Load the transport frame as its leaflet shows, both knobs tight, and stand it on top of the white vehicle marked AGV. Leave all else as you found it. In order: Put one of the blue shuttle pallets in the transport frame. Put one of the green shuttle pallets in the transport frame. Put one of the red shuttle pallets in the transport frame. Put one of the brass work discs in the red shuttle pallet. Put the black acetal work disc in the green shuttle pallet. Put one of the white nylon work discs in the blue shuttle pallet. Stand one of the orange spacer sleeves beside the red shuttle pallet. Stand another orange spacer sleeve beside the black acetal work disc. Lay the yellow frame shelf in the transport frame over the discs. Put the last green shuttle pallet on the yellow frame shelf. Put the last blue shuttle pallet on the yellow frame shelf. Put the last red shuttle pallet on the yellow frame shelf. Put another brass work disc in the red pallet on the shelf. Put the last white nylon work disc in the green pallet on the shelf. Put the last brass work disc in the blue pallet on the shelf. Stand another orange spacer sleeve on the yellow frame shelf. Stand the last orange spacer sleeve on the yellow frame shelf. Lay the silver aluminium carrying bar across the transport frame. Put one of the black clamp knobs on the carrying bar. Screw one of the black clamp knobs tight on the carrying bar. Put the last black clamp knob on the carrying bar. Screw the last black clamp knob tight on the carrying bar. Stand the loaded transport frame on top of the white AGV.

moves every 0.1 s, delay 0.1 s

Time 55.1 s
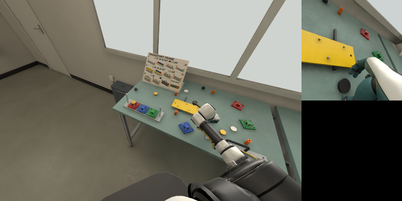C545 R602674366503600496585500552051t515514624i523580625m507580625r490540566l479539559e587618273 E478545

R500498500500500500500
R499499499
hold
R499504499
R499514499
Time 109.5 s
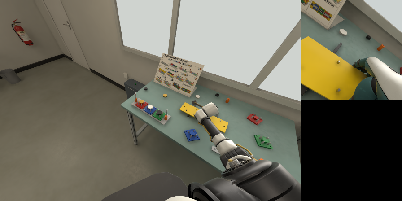C545 R600678385495600506560498580096t515491624i521603624m503601625r487603622l473596607e583617281 E478545

hold
Rt499536503i500479503r500495501
hold
hold
hold
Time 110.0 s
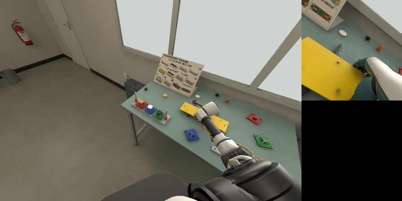C545 R600677385496600506560498580096t514491624i521602625m503601625r487603622l473596607e583617282 E478545

R500497499
hold
R500497499
hold
hold
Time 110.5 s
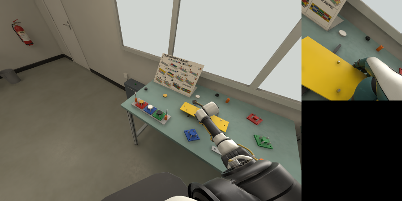C545 R600677385496600506560498580096t514491624i521602625m503601625r487603622l473596607e583617282 E478545

R496489499
R491481500
R483474503
R475472504
R467467506
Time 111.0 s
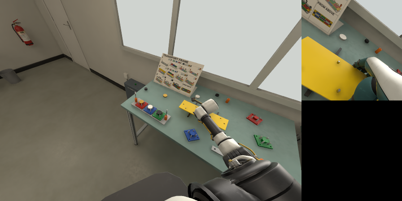C545 R594669386496600506560498580096t514491624i521602625m503601625r487603622l473596607e584617282 E478545

R464464506
R463463506
R462464506
R460467506499501501500
R458470507
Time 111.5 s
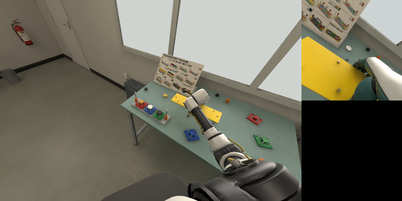C545 R576652389495600506561498579096t514491624i521602625m503601625r487603622l473596607e574619288 E478545

R456476508
R453482508
R451490508
R450495508
R450498508
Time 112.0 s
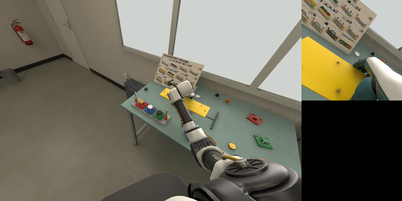C545 R552645394495600505561499579096t514491624i521602625m503601625r487603622l473596607e551622295 E478545

R451498508t501536503
R451498508
R450499508
R450500507
R450502507
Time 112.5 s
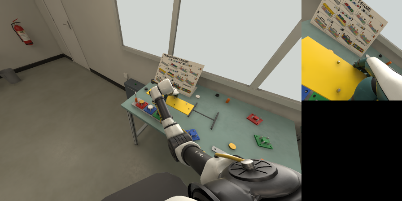C545 R527646398495600505561499579096t514491624i521602625m503601625r487603622l473596607e529619299 E478545

R450504508500500501500
R452505508
R456504507
R462503505
R471501504
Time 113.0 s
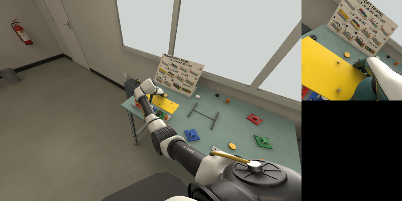C545 R505649402495600504561500579096t515491624i521602625m503601625r487603622l473596607e513611303 E478545

R477500502
R488499501
hold
hold
hold
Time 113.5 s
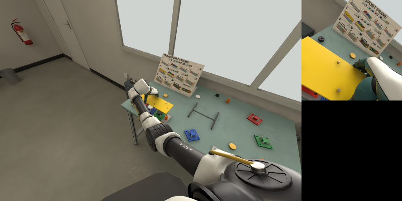C545 R499650403494600505561500579096t515491624i521602625m503601625r487603622l473596607e510608304 E478545

hold
hold
hold
R499497498
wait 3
R500501498
R500504497
R500503497
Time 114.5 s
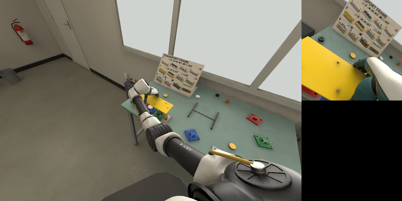C545 R499651403494600504561500579096t515491624i521602625m503601625r487603622l473596607e510608304 E478545

hold
hold
R499500499
R499504499
R499506498
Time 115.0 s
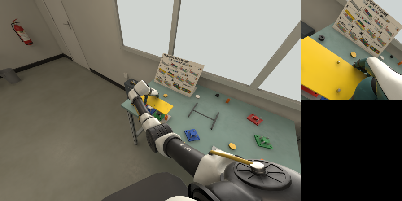C545 R498654403494600504561500579096t515491624i521602625m503601625r487603622l473596607e510608304 E478545

R500505498
R500503498
Rt501535503i500480503m500490501r500494501
hold
hold
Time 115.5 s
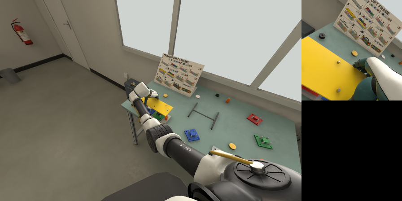C545 R499656403494600505561500579096t515491624i521602625m503601626r487602622l473596607e510609303 E478545

R499503499
R499508499
R500507499
hold
hold
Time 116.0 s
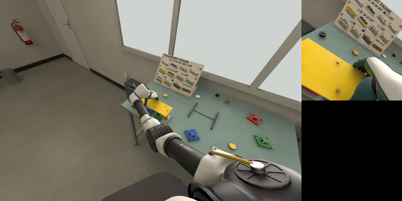C545 R499659403494600504561500579096t515491624i521602625m503601626r487602622l473596607e510609304 E478545

hold
R500506498
R500515498
R500521498501500501500
R499520499t499535503i500481503r501494501
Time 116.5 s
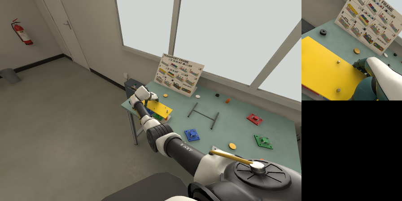C545 R499665403494600505561500579096t515491624i521602625m503601626r487602622l473596607e511609304 E478545

R500518498
R500513499
R500506499
hold
hold
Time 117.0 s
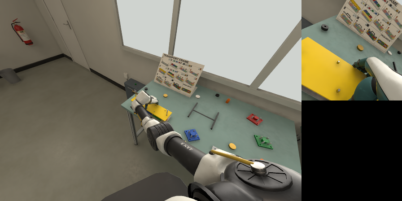C545 R499671403493600506561500579096t515491624i522602625m503601626r488602622l473596607e511608305 E478545

hold
Rt497507501i500506498m500508499r500507499l500506497
Rt495484493i501512495m500514497r499513496
Rt494480490i502513495m500514497r499513496l500506497
R500498499t496480490i502513494m500512497r499511496l499506497
R499499498i500503499m500505500r500504499l498506497
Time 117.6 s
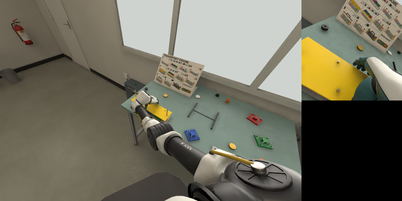C545 R499671403493600505561500579096t509473616i523617619m503616623r487616618l472603603e511608305 E478545

R499499498t500499500r500500501l498506497
Rt500502502i499496502m501499501r500497501l498504497
Rt500503502r500498501
hold
Ri500498501
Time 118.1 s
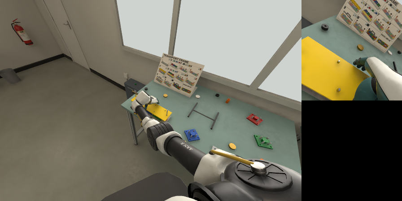C545 R499672403493600505561500579096t509475617i522615620m504617623r487616619l471606601e511608305 E478545

hold
hold
R500491499
R500483499
R499476498
R499475498
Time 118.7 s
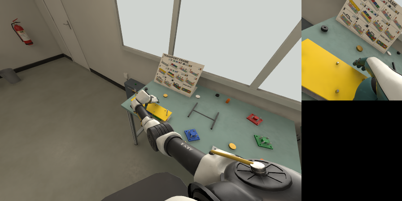C545 R499668403493600506561500579096t509474616i522613621m504617623r487616619l471606601e511609304 E478545

R499482498
hold
hold
hold
hold
R500498499t500501500m500499500
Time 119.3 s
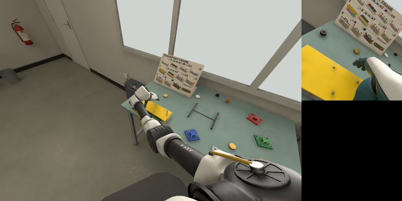C545 R499662403493600505561500579096t509474616i522613621m504617623r487616619l471606601e511609303 E478545

Rt501503502i500498501m500498500r500492503l499502499
Rt503508504i501495502m501495501r500457500l502482507
Rt505512506i501494503m502492502r502430476l506448499
Rt505510505i501494503m502492502r503438449l509434472
Ri501497502m501494501r502468452l506454454
Rr501495473l502485461
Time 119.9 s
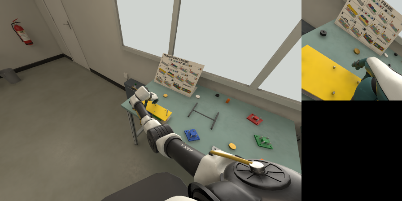C545 R499662403493600505561500579096t515487623i524606624m506607625r489540577l479539579e511609304 E478545

Rr501500494l500500482
Rr500500498l500501496
Rr500500498l501500498
Rr500501497
Rr500500498
Rr500500498
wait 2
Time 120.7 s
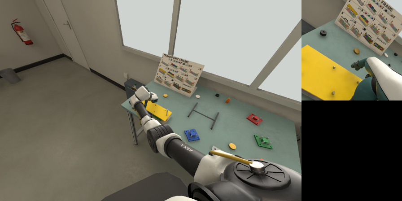C545 R499662403493600505561500579096t515488623i524604625m506606625r490540566l479539560e511609304 E478545

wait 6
R510495502500497499500t500506502i500497501m500496500
R521492506499493499500t500517502i500488501m500488500
R537489511499489499500i500489500m500488500
R546488513500486499500i500491499m500488500
R554489512500485499500t500507499i500492499m500488500
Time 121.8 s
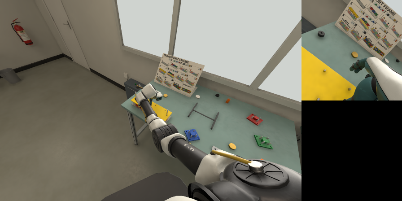C545 R512659407494600504550500587074t515504625i524592626m506593625r490540566l479539560e520612305 E478545

R556491510499484499500t500508499i500489500m500488500
R559494504499483498500t500510499i500488500m500488500
R559496497500483498500t500503500i500499500m500499500
R559500488500483499500t500513499i499494500m500494499r500500498l500501498
R557502483500484499500t500503500i500496500m500496500r500500499l500501500
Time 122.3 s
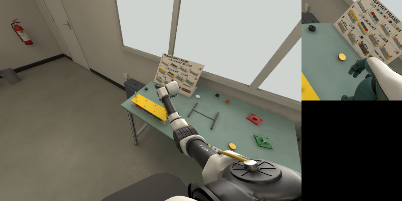C545 R541658408496600501522500597052t515514624i524581625m506581625r490540566l479539559e544616304 E478545

R554506479500484499500t500503500
R550508478500485499500t500509499i500494499m500494499r500500499l500500499
R542508480500488499500t500499500i500499500m500499500r500500501l500499500
R531505484500491499500i500501500m500501500
R516502490r500500501l500500501
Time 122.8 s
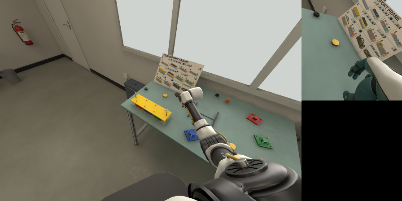C545 R564662399498600500499500600041t515520624i524575625m506575625r490540566l479539559e569617295 E478545

R505500496500498500500
R499498499
hold
hold
B500499496
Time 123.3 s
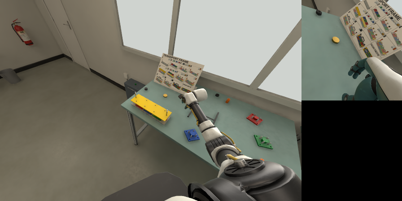C545 R566662398498600500497500600044t515517624i524576625m506576625r490540566l478539560e571617294 E478545

B500495486
B500489472
B499482457
B499478444
R502499499 B499474434
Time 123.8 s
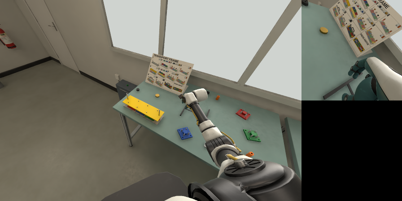C545 R567662399498600500497500600044t515517624i524576625m506577625r490540566l478539560e572617294 E478545

B499471427
B498469424
B498470425
B498472427
B499475435
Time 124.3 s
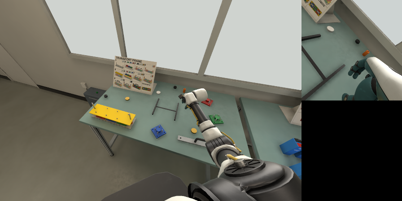C545 R566663398498600500497500600044t515517624i524576625m506577625r490540566l478539560e571617293 E478545

B499479445
B500483458
B500489474
B500495488
hold
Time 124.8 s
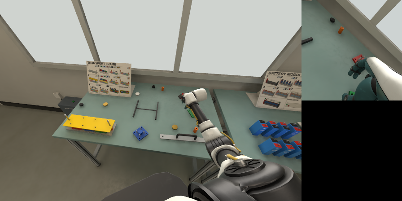C545 R565662398497600500497500600044t515517624i524576625m506577625r490540566l478539560e570617293 E478545

hold
hold
hold
hold
hold
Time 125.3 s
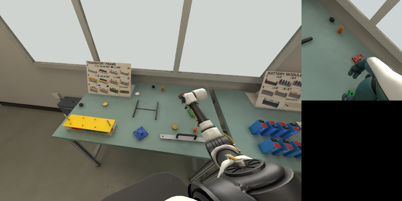C545 R566662399498600500497500600044t515517624i524576625m506577625r490540566l478539560e571617294 E478545

hold
hold
hold
hold
R511502498500497500500
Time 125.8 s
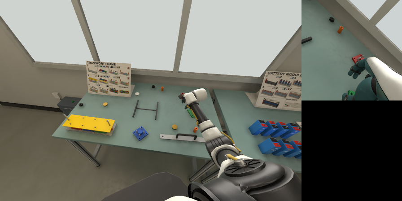C545 R566662399498600500497500600044t515517624i524576625m506577625r490540566l478539560e571617294 E478545

R524506497500493499500
R539510495500489499500
R545512494500487499500
R543511495501488499500
R532507496501490499500
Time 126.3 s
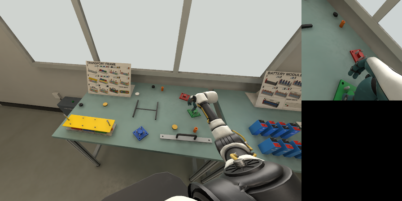C545 R584668397499600500479500598044t515517624i524576625m506577625r490540566l478539560e581611294 E478545

R516502497
R505499498
hold
hold
hold
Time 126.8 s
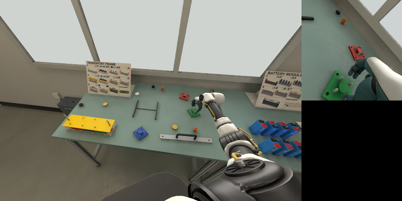C545 R589669397500600500475500597044t515517624i524576625m506577625r490540566l478539560e583609295 E478545

hold
R499510499500499500500
R499520498
R498523498
R499517499500500499500
R499509499
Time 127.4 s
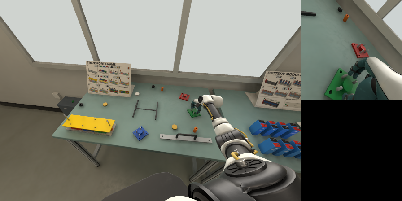C545 R588676396500600500474500597044t515517624i524576625m506577625r490540566l478539560e579610297 E478545

R499501499
hold
hold
Rt500512500i500488500m500488500
hold
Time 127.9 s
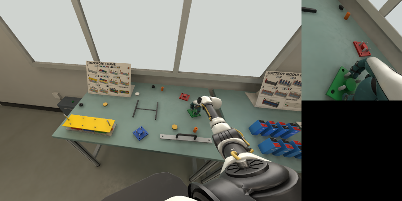C545 R588679397500600500474500597044t515517624i524576625m506576625r490540566l478539560e577610298 E478545

Rt500505500i500495500m500495500
Rt501512497i499496498m500497498r500500499l501500499
Rt502523493i499491497m500492496r500500497l501500497
Rt503531488i498486495m499487494
R499493499t503528489i499487496r500500497l501500497
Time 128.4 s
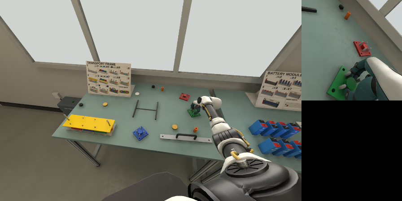C545 R589679397500600500474500597024t516529623i523567625m507567624r490540564l479539558e577610298 E478545

R497482499t503528490i499485496m499486495r500500497l501500498
R486475498500504500500i499485496l501500498
R465477496500509500500r500500497l500500498
R452483494500513500500t503526490i498486496m500487495l500500498
R452488495500512500500t502524492i498488497m500488496r500501497l500500498
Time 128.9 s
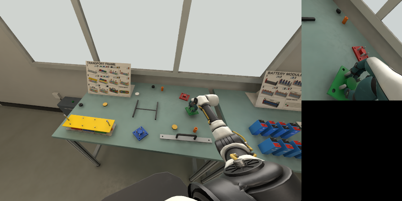C545 R577671395500600500484500599022t516529624i523566625m506567624r490540560l479539554e577615292 E478545

R467492497500509500500t502522492i499489497m499489496r500501497l500501498
R484496499t502520493m499490496
Rt502519494i499490497m499491496r499501498l500501499
R500498499t502518494l500501499
Ri499491497m500491497r500501499
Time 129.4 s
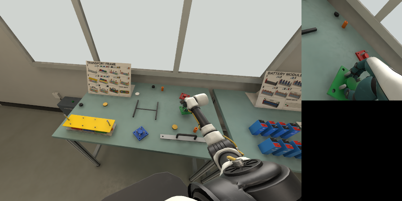C545 R569669395500600500492500600023t515529624i523566625m506567624r490541557l478541552e573618290 E478545

Rr500502499l500501499
Rt502519494i499490497 B501506505
Rt502521493i499489497m499490496 B504517513
Rm499489496 B507530522
B509542530
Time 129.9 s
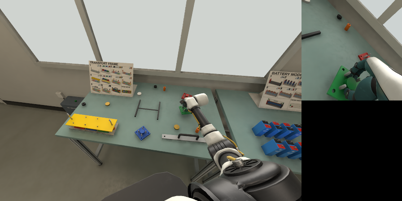C545 R567669395499600500492500600023t515529624i524566625m507567625r490543556l478542551e570618290 E478545

B510552537
B512559542
B513564546
B513567548
B512565547
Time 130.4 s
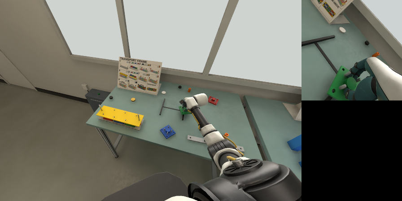C545 R569669394500600500492500600023t515529624i524566625m507567625r490543556l478542551e573618290 E478545

B511563546
B510556541
B509547535
B508536526
B506525518
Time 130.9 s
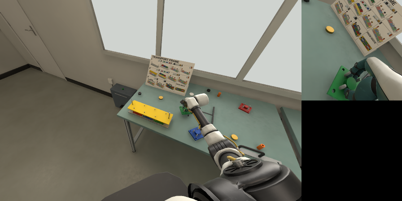C545 R570669395500600500492500600023t515529624i524566625m507567625r490543556l478542551e576618291 E478545

B503512509
hold
hold
hold
hold
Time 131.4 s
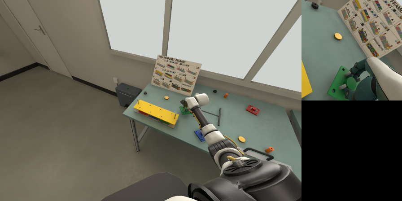C545 R569670395500600500492500600023t515529624i524566625m507567625r490543556l478542551e572618290 E478545

hold
hold
hold
hold
hold
